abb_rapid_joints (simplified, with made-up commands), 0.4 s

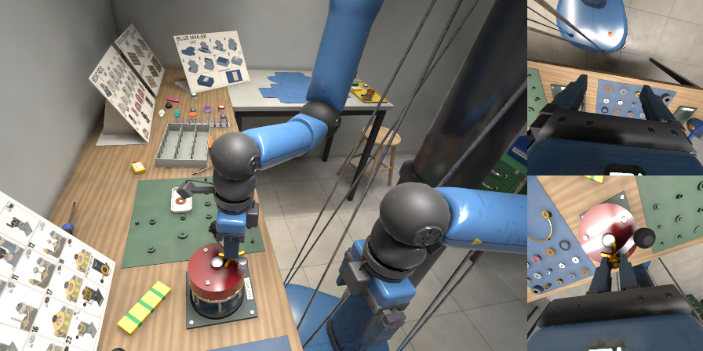R joints -42 2 103 0 -106 -125, 351 32 171, 0 0 -100, -21 -98 0, 19. L joints -10 -47 141 0 -94 10, 159 202 192, 0 0 -100, 0 100 0, 94. Torso joints 845. Base. Camera 407 399 645, -22 -76 -61, -97 21 9
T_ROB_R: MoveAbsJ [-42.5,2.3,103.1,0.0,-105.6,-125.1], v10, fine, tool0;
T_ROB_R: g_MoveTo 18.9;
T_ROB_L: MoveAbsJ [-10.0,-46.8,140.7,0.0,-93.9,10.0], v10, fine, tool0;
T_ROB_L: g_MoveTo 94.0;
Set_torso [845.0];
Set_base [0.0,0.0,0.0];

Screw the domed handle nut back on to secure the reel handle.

T_ROB_R: MoveAbsJ [-42.9,2.4,103.0,-0.4,-105.6,-74.1], v10, fine, tool0;
T_ROB_R: g_MoveTo 0.0;
T_ROB_L: MoveAbsJ [-9.6,-46.8,140.7,0.0,-93.9,9.6], v10, fine, tool0;
